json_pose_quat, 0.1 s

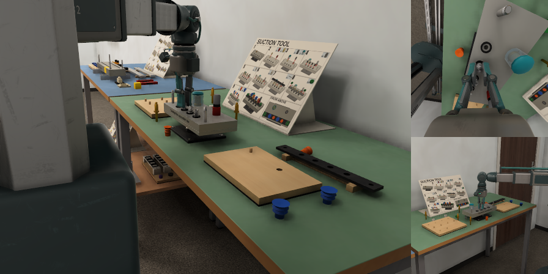R 511 -473 896, 1 0 -100, 38 -93 1, 13. Base. Camera -391 -135 1109, 86 -39 -32, -41 -91 2
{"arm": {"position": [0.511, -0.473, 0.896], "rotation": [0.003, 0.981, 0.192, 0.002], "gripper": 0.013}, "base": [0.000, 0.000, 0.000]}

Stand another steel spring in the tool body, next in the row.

{"arm": {"position": [0.511, -0.473, 0.891], "gripper": 0.009}}
